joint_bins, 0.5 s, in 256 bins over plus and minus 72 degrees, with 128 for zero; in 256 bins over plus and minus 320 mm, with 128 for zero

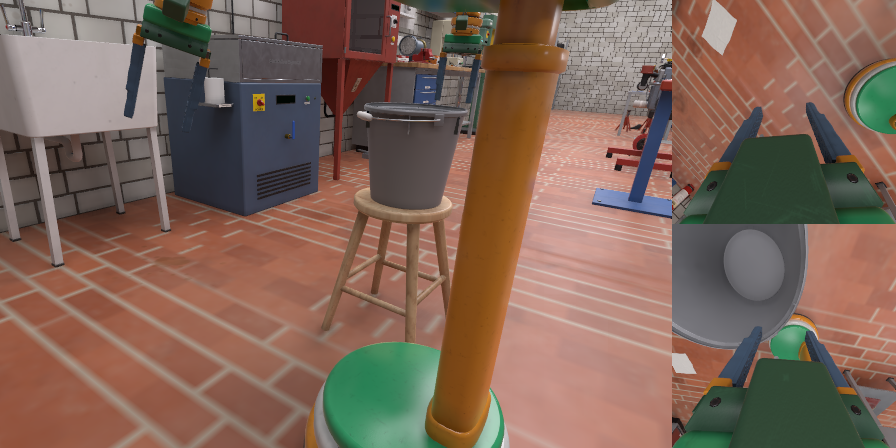R joints 70 129 -103 124 -92 59 -104, 131 -393 750, 2 5 -100, -99 -10 -3, 64. L joints 45 74 -71 127 47 -75 23, 331 272 725, 29 14 -95, -54 -80 -28, 64. Torso joints 687. Camera -214 631 796, 51 -78 -35, -83 -56 4

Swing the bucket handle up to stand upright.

118 78 139 151 94 164 190 203 128 128 128 128 128 128 128 205 128
